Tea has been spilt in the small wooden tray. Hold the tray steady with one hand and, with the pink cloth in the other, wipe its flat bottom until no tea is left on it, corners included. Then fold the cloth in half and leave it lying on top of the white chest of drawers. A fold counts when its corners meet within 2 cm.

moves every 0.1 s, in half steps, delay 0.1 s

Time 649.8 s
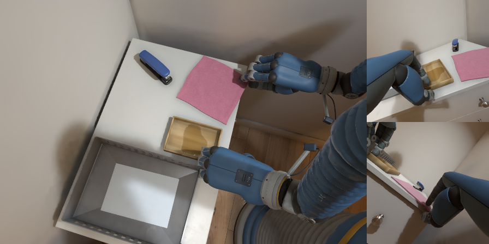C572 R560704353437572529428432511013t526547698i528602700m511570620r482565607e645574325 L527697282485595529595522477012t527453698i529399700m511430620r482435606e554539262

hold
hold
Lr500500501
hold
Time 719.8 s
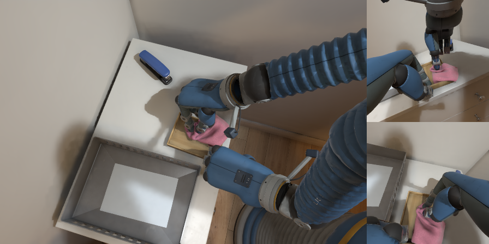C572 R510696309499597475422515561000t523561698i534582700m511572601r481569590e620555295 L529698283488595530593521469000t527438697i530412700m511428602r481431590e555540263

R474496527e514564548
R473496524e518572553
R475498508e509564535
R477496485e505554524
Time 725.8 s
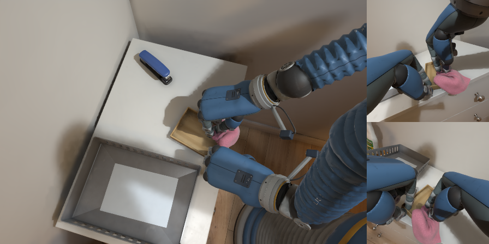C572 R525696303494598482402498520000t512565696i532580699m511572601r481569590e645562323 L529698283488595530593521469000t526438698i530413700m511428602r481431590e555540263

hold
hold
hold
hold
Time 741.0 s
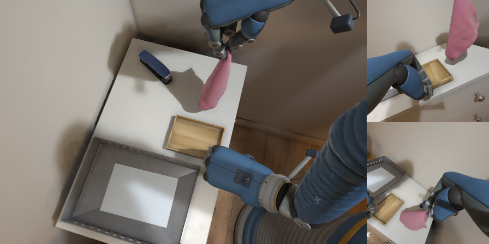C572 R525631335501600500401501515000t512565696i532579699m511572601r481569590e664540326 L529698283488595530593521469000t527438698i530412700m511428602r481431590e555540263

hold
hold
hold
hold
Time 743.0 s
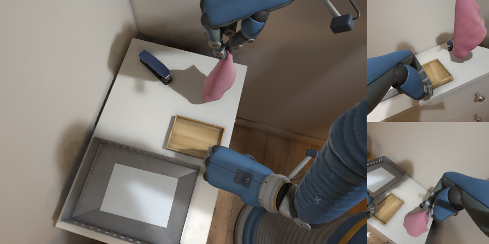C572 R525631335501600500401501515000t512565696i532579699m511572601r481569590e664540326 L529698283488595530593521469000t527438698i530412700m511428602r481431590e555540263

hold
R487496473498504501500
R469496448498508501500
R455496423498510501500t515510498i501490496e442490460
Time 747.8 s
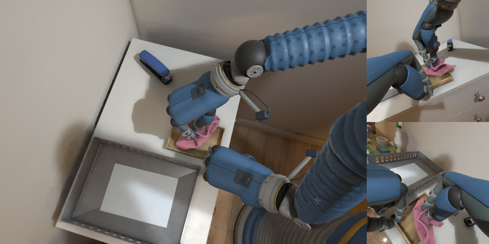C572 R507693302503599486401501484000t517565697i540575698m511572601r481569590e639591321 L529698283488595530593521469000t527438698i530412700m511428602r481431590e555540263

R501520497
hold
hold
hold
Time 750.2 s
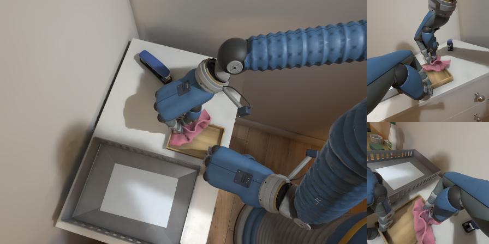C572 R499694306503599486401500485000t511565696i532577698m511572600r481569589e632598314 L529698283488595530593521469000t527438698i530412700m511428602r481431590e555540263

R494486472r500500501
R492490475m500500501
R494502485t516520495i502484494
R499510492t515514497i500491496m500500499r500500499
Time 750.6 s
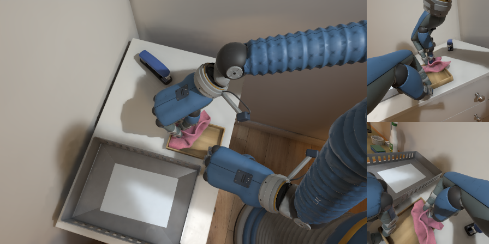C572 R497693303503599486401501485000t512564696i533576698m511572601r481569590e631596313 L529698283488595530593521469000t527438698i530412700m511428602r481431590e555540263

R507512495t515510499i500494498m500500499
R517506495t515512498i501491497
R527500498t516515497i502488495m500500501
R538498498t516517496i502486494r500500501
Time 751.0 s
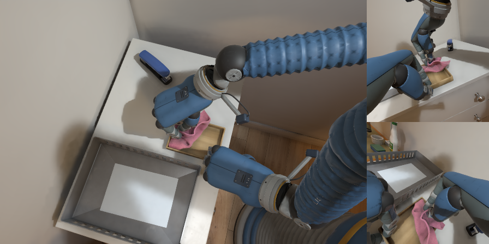C572 R498695302503599486401500485000t511564696i532578699m511572600r481569589e630597313 L529698283488595530593521469000t527438698i530412700m511428602r481431590e555540263

R547498499t517519495i503483493
R554498496t517521494i504481492e535494534
R558498495t517522494i504480492e537496535
R555498493i501481492
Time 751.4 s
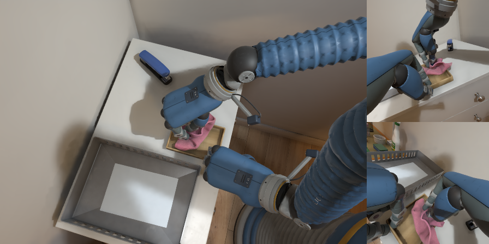C572 R504695302502599487401500485000t515565696i537576698m511572601r481569590e636593319 L529698283488595530593521469000t527438698i530412700m511428602r481431590e555540263

R543498494
Rt511517494i492486493
R512498498
Ri497481492
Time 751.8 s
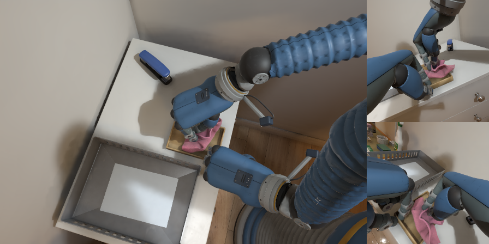C572 R510695301502599486401500485000t510570694i532579699m511572601r481569590e642590323 L529698283488595530593521469000t527438698i530412700m511428602r481431590e555540263

hold
hold
hold
hold
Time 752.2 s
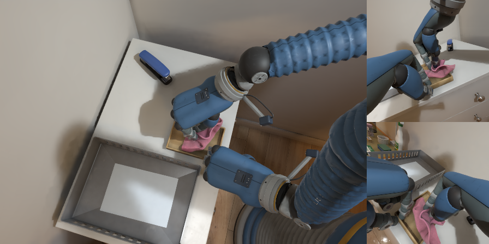C572 R510695301502599486401500485000t509569694i532578699m511572601r481569590e641590323 L529698283488595530593521469000t527438698i530412700m511428602r481431590e555540263

hold
hold
hold
R522498500496504506500
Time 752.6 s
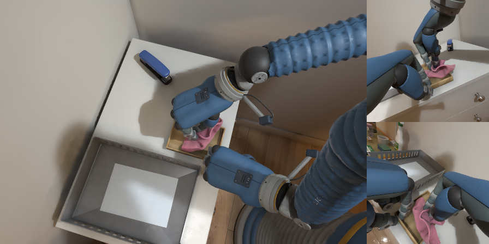C572 R510695301502599486401500485000t509569694i532578699m511572601r481569590e641590323 L529698283488595530593521469000t527438698i530412700m511428602r481431590e555540263

R539498500489508511500
R556496500485512517500
R562496499481512518500
R561498498479512517500
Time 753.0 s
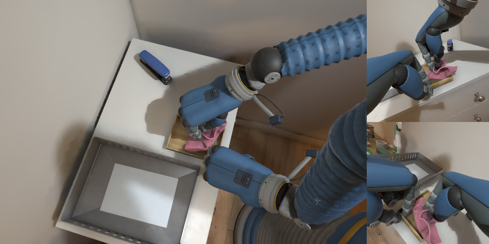C572 R516694301494598480401492490000t509569694i532578699m511572601r481569590e651589330 L529698283488595530593521469000t526438698i530412700m511428602r481431590e555540263

R559498496480510514500
R543498496485508510500 Lt501491497
hold
hold
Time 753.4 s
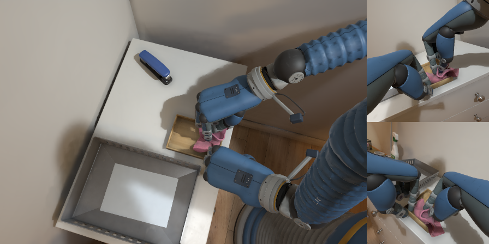C572 R522694300485595473401483496000t509569694i532578699m511572601r481569590e661590335 L529698283488595530593521469000t527438698i530412700m511428602r481431590e555540263

hold
hold
L502496499
Rt518514497i502483493m500499501r500499501
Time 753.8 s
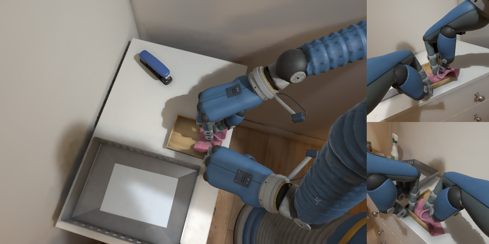C572 R523694300485595472401484496000t509569694i532578699m511572601r481569590e662591336 L529698283488595530593521469000t527438698i530412700m511428602r481431590e555540263

R504496499t518503500i500496497m500498508r501497507
Rt517491503i498511501m499501511r501498508
Rt517487504i497518503m499499514r501497511
Rt520485505i497518502m500499511r500498510
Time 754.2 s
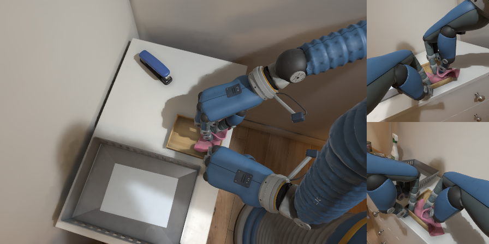C572 R523694300485595472401484496000t517563696i530587700m511571613r482566599e662591336 L529698283488595530593521469000t527438698i530412700m511428602r481431590e555540263

R503496497t516489503i499512501
Rt510491502i500503500m500500502
R504496494i500499500
Rt499501500i500496499
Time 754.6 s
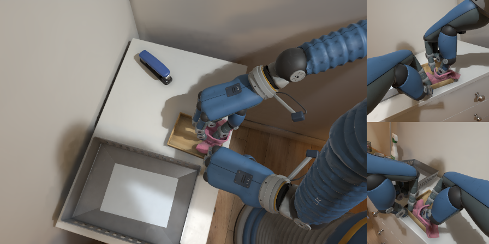C572 R523694301485595472401484496003t531555698i529597701m511570619r482564606e662591336 L529698282488595530593521469000t526438698i530412700m511428602r481431590e555540263

Rt497506499i501494498m500500496r500501496
Rt497507498i501494498m500499495r500500495
Rt499505499m500499495r500500495
Rm500500495r500500495
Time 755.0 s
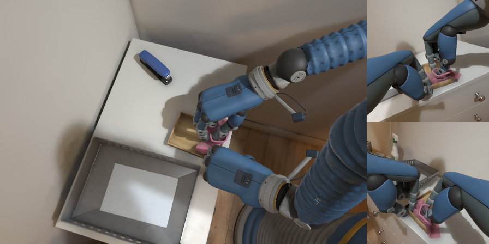C572 R523694300486595472401484496000t527561696i530590698m511569615r482565601e662591336 L528698283488595530593521469000t526438698i530412700m511428602r481431590e555540263

Rm500500495r500501495
Rm500500495r500501496
Rt500501500i500500501m500500495r500501496
Rt500499500i500501500m500500495r500501496
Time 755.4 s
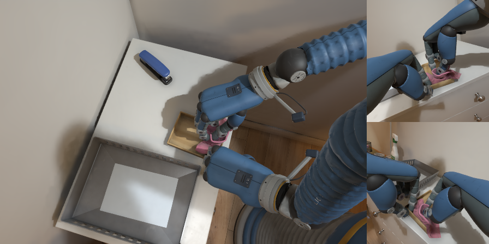C572 R523694300486595472401484496000t527562697i530590699m511570609r482566596e662591336 L528698283488595530593521469000t526438698i530412700m511428602r481431590e555540263

Rm500501497r500502498
Ri500501500m500501500r500501501
Rt500499501m500500503r500499503
R504494494t500501500i500499500r500499503e504524500
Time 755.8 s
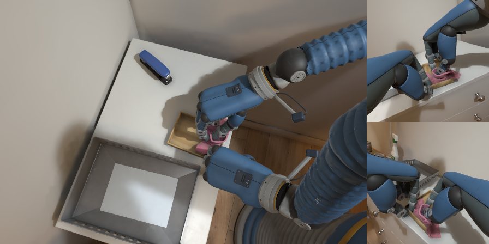C572 R523694300486595472401484496000t527561697i530592699m511571607r482567595e662591336 L528698283488595530593521469000t526438698i530412700m511428602r481431590e555540263

R505492490e504518500
R504492483t500499500i499500500e495510498
R505492479t500498501i499501501m500500502r500500501
R504494481i500502501m500500503r500499503
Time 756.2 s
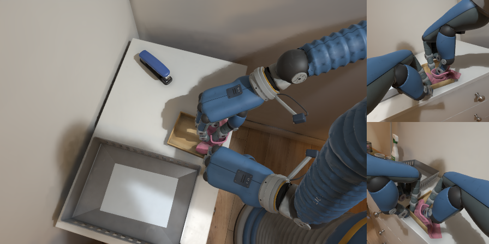C572 R523693299485595472401484497000t526561697i530591699m511570608r482567596e662590336 L529698283488595530593521469000t526438698i530412700m511428602r481431590e555540263

Rt501498501m500500504r500499504
Rm500500504r500499504
Rm500500504
Rr500500502
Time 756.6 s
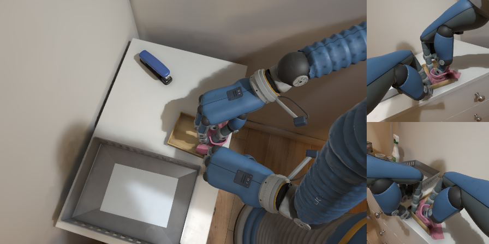C572 R523693297485595472401484497000t525560697i530593700m511570613r482565601e661588335 L529698283488595530593521469000t526438698i530412700m511428602r481431590e555540263

Rm500500502r500500502
Rt502501500i500497499m500500502
Rt502505499i500493498m500500498r500500499
Rt502510497i501490497m500500495r500500495
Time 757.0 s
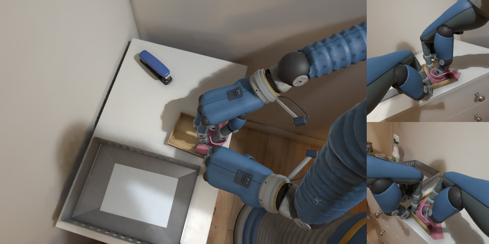C572 R523693297485595472401484496000t525562697i530590699m511570616r482565603e661588335 L529698283488595530593521469000t526438698i530412700m511428602r481431590e555540263

Rt503510497i502491497
Rm500500495r500501495
Rm500500495r500501496
Rm500500495r500501496
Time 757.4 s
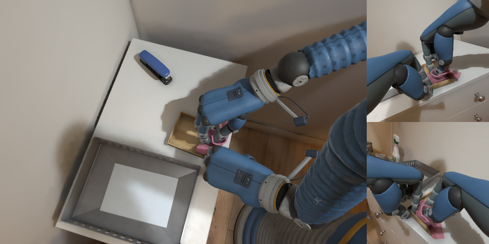C572 R523693297486595472401484496000t525563697i531589699m511570608r482566596e661588335 L529698283488595530593521469000t526438698i530412700m511428602r481431590e555540263

Rm500500495r500501496
Rm500500495r500501496
Rm500501496r500502497
Rm500502498
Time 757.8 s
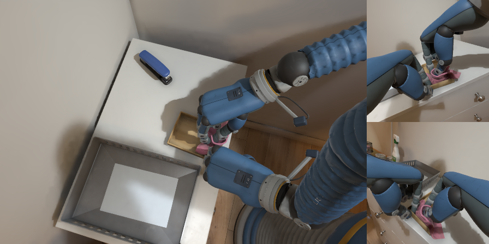C572 R523693297486595472401484496000t525563697i531589699m511570603r482567591e661588335 L529698283488595530593521469000t526438698i530412700m511428602r481431590e555540263

hold
hold
hold
hold
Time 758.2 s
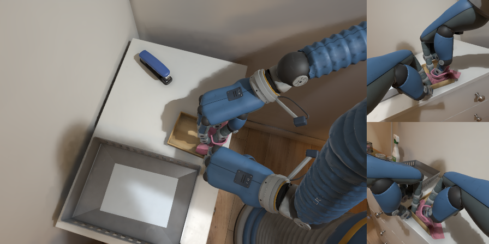C572 R523693297486595472401484496000t525563697i531589699m511572601r482569591e661588335 L529698283488595530593521469000t526438698i530412700m511428602r481431590e555540263

hold
hold
hold
hold
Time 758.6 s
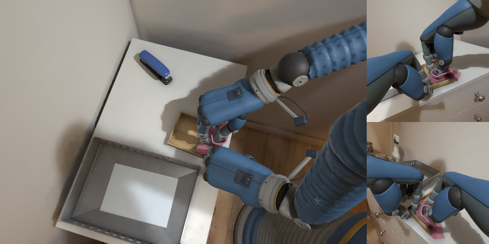C572 R523693297486595472401484496000t525563697i531589699m511572601r482569591e661588335 L529698283488595530593521469000t526438698i530412700m511428602r481431590e555540263

hold
hold
hold
hold
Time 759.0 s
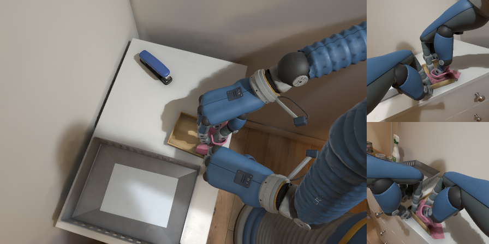C572 R523693297486595472401484496000t525563697i531589699m511572601r482569591e661588335 L529698283488595530593521469000t526438698i530412700m511428602r481431590e555540263

hold
hold
hold
hold
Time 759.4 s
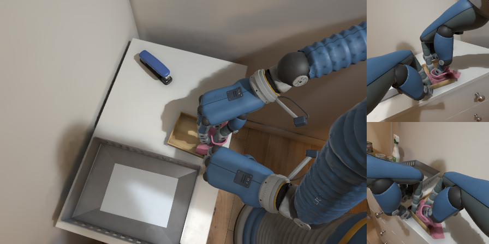C572 R523693297486595472401484496000t525563697i531589699m511572601r482569591e661588335 L529698283488595530593521469000t526438698i530412700m511428602r481431590e555540263

hold
hold
hold
hold
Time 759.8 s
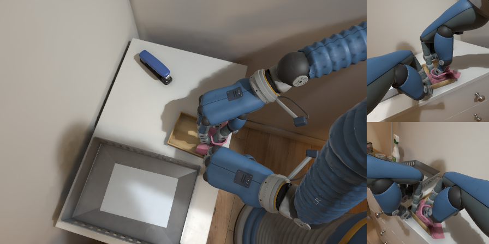C572 R523693297486595472401484496000t525563697i531589699m511572601r482569591e661588335 L529698283488595530593521469000t526438698i530412700m511428602r481431590e555540263

Re510534503
Re512550504
Re517562504
R503496497e519572504
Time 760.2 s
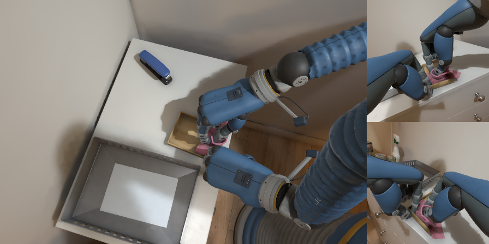C572 R523693297486595472401484496000t525563697i531589699m511572601r482569591e662590336 L529698283488595530593521469000t526438698i530412700m511428602r481431590e555540263

Re525574503
R503498497500504500500e515562501
R499502498502514495500e494518496
R497502497506524489500e475484490
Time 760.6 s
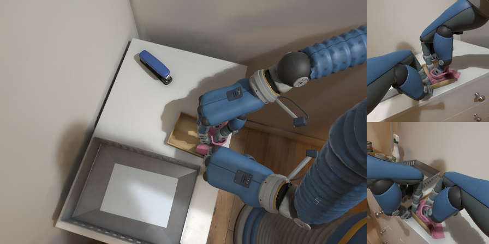C572 R523693297486595472401485498000t525563696i531589699m511572601r482569591e665599336 L529698283488595530593521469000t526438698i530412700m511428602r481431590e555540263

R495504498509532486500
R490504497512536482500
R485504499512540482500
R478504504512540482500e438488468
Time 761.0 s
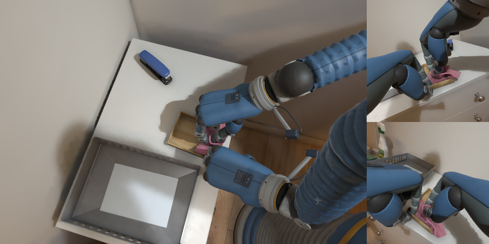C572 R522694298491597479402494517000t525563697i531589699m511572601r482569591e659592334 L529698283488595530593521469000t526438698i530412700m511428602r481431590e555540263

R466502507513538484500e436496463
R457500510514534486500
R451500511512530487500
R449500511512530487500
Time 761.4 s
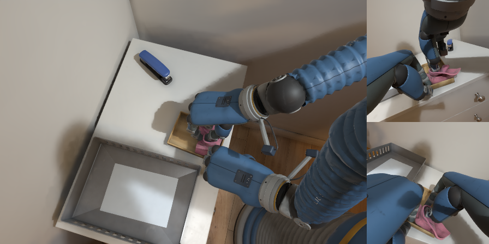C572 R517695300496599485406501535000t525563697i531589699m511572601r482569591e652591330 L528698283488595530593521469000t526438698i530412700m511428602r481431590e555540263

R451498513510526487500
R455496511509522490500
R463496510507516495500
R471496509
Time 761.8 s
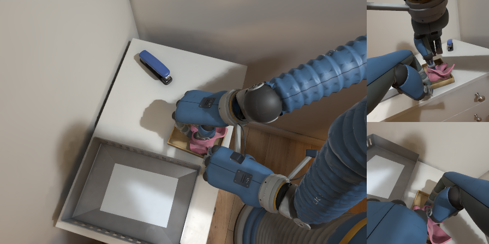C572 R508695302502599489413507549000t525563697i531588699m511572601r482569591e637589320 L528698283488595530593521469000t526438698i530412700m511428602r481431590e555540263

R478496509
R480496510
R479496508
R479498508
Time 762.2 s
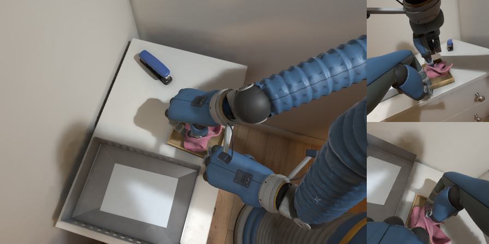C572 R504695304502600490414507550000t525563697i531588699m511572601r482569591e634590318 L528698283488595530593521469000t526438698i530412700m511428602r481431590e555540263

R484498504e483524485
hold
R502500499
R507500497
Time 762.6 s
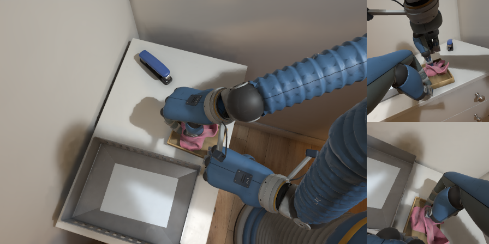C572 R502695304502600491414506550000t525563697i531588699m511572601r482569591e633591316 L528698283488595530593521469000t526438698i530412700m511428602r481431590e555540263

R506500498
R501502497
R497500499
R495500498
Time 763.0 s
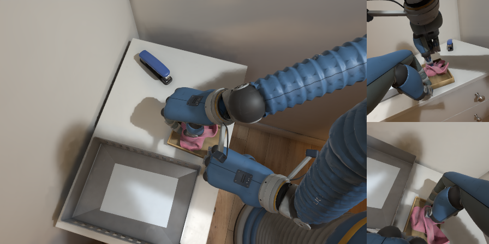C572 R502696304501600491414506550000t525563697i531589699m511572601r482569591e633591316 L528698283488595530593521469000t526438698i530412700m511428602r481431590e555540263

R496494500
R496492500
R498490501
R504490499
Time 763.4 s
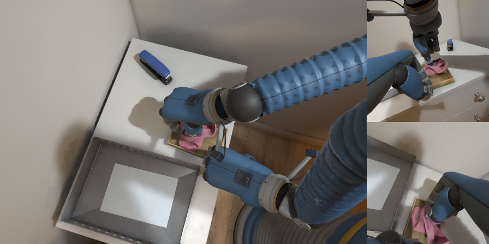C572 R500695305502600491414506550000t525563697i531588699m511572601r482569591e632591315 L528698283488595530593521469000t526438698i530412700m511428602r481431590e555540263

R514492497
R526494494
R533496498
R537498503
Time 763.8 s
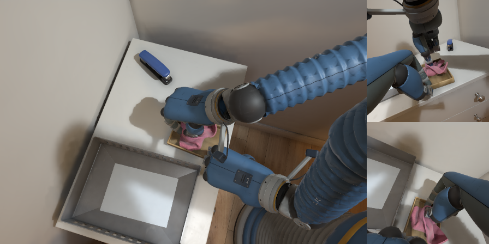C572 R502695304501600491414505550000t525563697i531589699m511572601r482569591e633590316 L528698283488595530593521469000t526438698i530412700m511428602r481431590e555540263

R536498514
R530498523e517512517
R526496533
R520496535
